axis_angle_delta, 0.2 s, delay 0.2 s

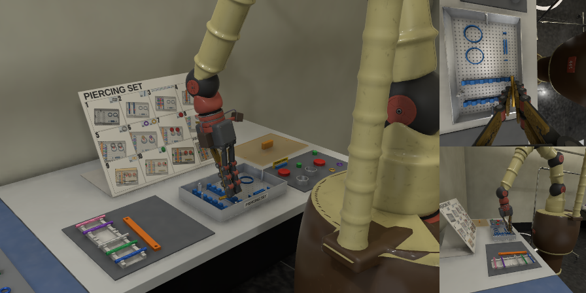R 441 96 59, -24 -16 -96, -96 -14 26, 7. Base. Camera -428 726 605, 77 -52 -37, -56 -83 2

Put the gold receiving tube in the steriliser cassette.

position: 0.0 -0.1 -1.4; gripper: 0.4
